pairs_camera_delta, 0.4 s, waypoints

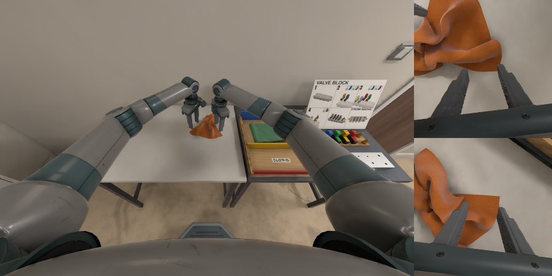R 71 -74 852, 0 61 79, 38 73 -57, 53. L -82 -91 866, 0 61 79, -52 68 -52, 53. Base. Head 0 52. Camera 686, 0 -61 -79

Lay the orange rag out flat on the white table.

R: position x=-2 y=+30 z=+43 rotation rx=-0.1 ry=-0.3 rz=-0.4 | L: position x=-4 y=+30 z=+44 rotation rx=+0.0 ry=+5.0 rz=+6.5 | base forward=+0 left=+0 turn_left=+0.0 | head pan=+0.1 tilt=+0.0
